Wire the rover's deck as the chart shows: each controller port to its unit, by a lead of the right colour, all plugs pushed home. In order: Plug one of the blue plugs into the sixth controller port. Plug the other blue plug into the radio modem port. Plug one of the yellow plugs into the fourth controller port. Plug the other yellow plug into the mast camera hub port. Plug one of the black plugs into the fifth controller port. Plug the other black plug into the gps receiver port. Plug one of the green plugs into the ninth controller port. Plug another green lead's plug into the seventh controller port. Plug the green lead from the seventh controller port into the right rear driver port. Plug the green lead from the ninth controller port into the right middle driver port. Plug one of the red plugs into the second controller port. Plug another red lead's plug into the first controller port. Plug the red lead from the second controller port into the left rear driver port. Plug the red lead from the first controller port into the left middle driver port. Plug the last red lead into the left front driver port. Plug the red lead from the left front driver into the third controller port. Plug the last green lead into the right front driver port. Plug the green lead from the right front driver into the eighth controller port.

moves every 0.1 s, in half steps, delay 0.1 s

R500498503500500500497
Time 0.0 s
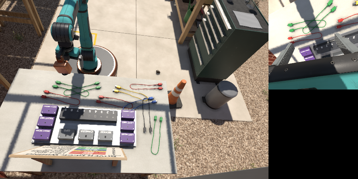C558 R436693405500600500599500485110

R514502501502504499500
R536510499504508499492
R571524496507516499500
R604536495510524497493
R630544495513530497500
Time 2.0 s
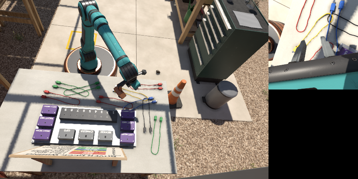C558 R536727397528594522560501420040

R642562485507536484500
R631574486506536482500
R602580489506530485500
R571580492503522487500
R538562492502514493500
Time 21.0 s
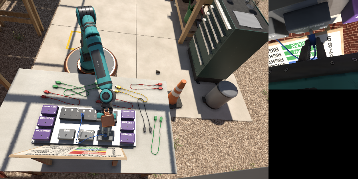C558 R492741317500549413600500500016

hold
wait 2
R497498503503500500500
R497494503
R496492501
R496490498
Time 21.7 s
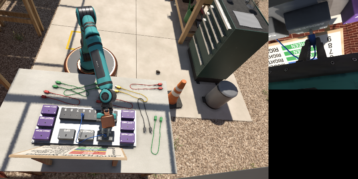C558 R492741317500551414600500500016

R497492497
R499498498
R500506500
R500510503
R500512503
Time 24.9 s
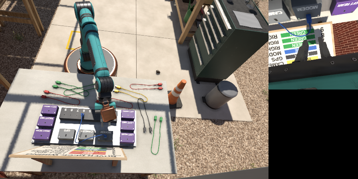C558 R492720327511569428599502516028

R521380589561448518500
R529418624562446522500
R530464651560448526500
R534514668555448530500
R536550671553450534500
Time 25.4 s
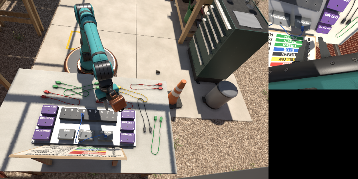C558 R497702348517593467586502551028

R538576667552452538500
R539590662548454540500
R533596654544454544500
R526600649539454545504
R525598648535454549500
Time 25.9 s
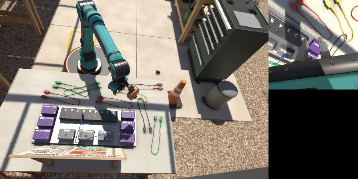C558 R504716378499600499566501575028

R525600645533454550500
R524602638529454554500
R519604621525456552500
R512594591517464543500
R505578560511476530503
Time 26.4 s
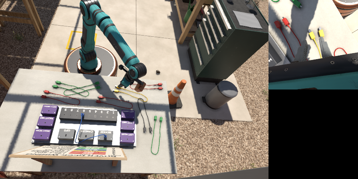C558 R509739409458590514534501594032

R500550531505488516500
R497524513504496507495
hold
R498498501500500500500
hold
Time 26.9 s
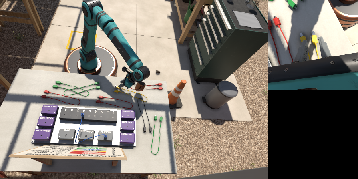C558 R510748414448584514526500597030

hold
hold
R492518506499502498500
R486538511499504498503
R485554510
R488556507500502500494
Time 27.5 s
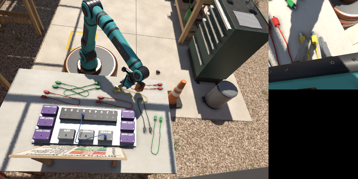C558 R509749414448584514527501596030

R494540502
hold
R498504501499500498500
R498498501499500498473
hold
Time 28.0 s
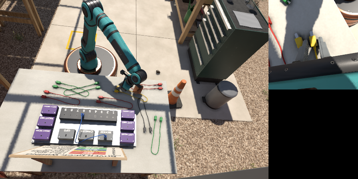C558 R508758415448584514528501596027

hold
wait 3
R507474499499504496500
R521450494496510488500
R546418478489524473500
R572400465480538457500
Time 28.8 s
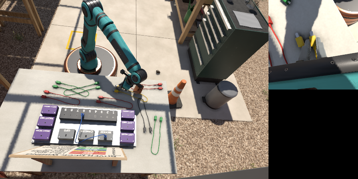C558 R509755415451586515530501595016

R591388454474548446500
R600382449468552441500
R604378447462554443500
R605372445457554444500
R601368441453554448500
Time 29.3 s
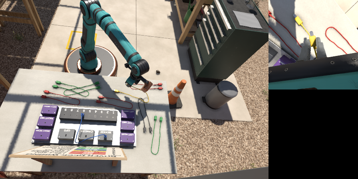C558 R527734406486599508558502581016

R595364436448554452500
R592364433443554456500
R592364433440554461500
R586364438438554465500
R577362445435554471500
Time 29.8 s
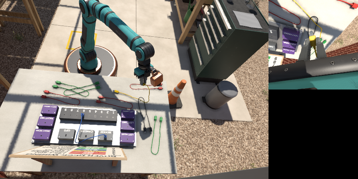C558 R547707393516595472585501552016

R553352457433554475500
R530340470431554482500
R509330482435550486500
R497330490440546492500
R496338495455534495500
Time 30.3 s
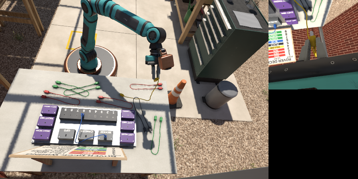C558 R558677384511569429599501516016

R497350500469522500500
R498374501483512501500
R496400501
R496438501
R498468501
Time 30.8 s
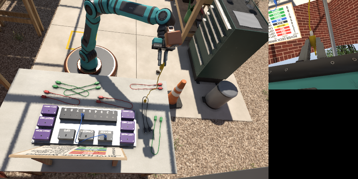C558 R557650383499553415600500500016

hold
R498494504
hold
hold
hold
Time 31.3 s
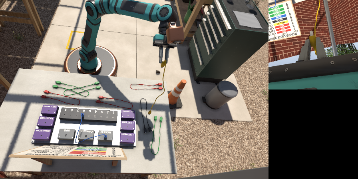C558 R557645383499552415600501499016

hold
R498496504
hold
hold
hold
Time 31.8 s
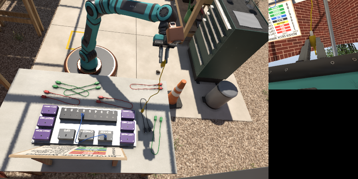C558 R557645383499552415600501499016

hold
hold
hold
R497496503
hold
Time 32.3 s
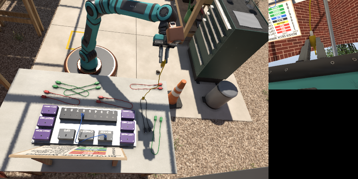C558 R557645383499552415600501499016

R484496513499506498500
R464496529499514498500
R435498553499524498500
R407500576500534500500
R390500590500542500500
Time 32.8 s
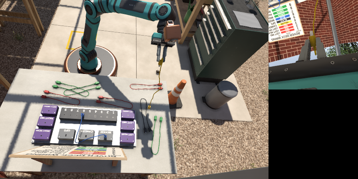C558 R553645386494551414600500493016

R385498599501546502500
R383500603500548500500
R378508604501548502500
R381528592501546502500
R388552571501540502500
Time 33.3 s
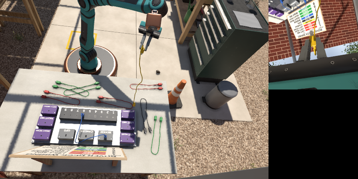C558 R530646405469551420593499463016

R408580533501528502500
R432602496
R449614459502502499500
R454616434502492499500
R450616417502484499500
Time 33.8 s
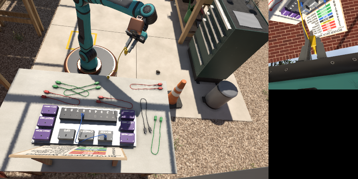C558 R512662410455551427585500447016

R447614406500480500500
R442614400500476500500
R438610396499472498500
R433606395499470498500
R428604396499470498500
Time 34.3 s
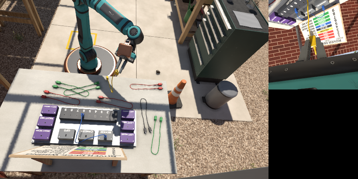C558 R502686390464552422591501459016

R423602395499470498500
R417596392499470498500
R414594392500470500500
R414594392500470500500
R423604403497472500500
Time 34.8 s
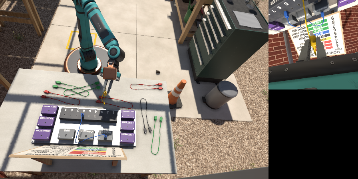C558 R488706370480552417597500477016

R433618418497472500500
R449618441497476500500
R465608464500482500500
R480582482500488500500
R492554494
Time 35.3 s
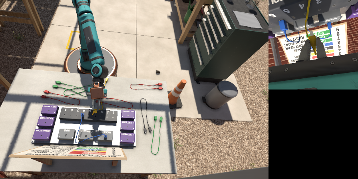C558 R474731351497551414600500497016

R496530498
hold
hold
hold
hold
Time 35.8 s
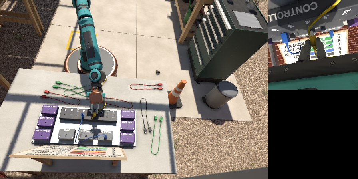C558 R473739350499552414600500499016

R500492503
R498474504
R498448504
R502412506
R511386507
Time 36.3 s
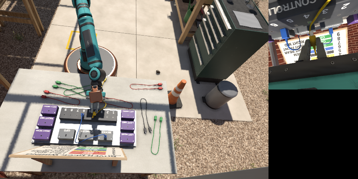C558 R473734350499552414600500499016

R530368514
R547362523
R565358535
R575362545
R588400557
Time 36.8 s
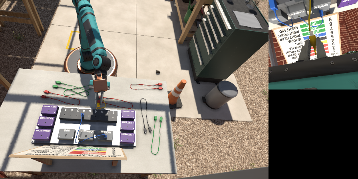C558 R481708354499552414600500499016

R591452565
R579532562
R552592551
R500622526
R450618499
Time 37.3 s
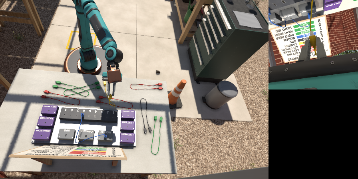C558 R496708365499551414600500499016

R405584466
R382554444
R389552430
R409566432
R444580450
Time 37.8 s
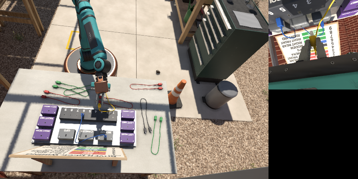C558 R480723358500552414600500500016

R469580471
R487564490
R494542499
R498522501
hold
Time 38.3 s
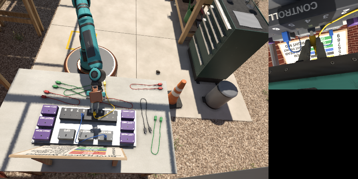C558 R473739351499551414600500499016

hold
R500498503
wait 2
R498500501
R498504501
R499508498
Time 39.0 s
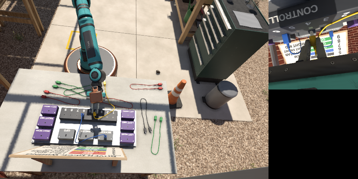C558 R473740351499552414600500499016

R499510498
R498510501
R497510503
R498508504
R498508501
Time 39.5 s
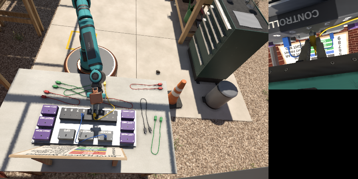C558 R473742351499552414600500499016

R500510500
R498512501
R500512503
R498514504
R498514504
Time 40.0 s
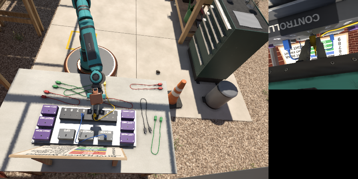C558 R473744350499551414600500499016

R498516501
R498516501
hold
hold
hold
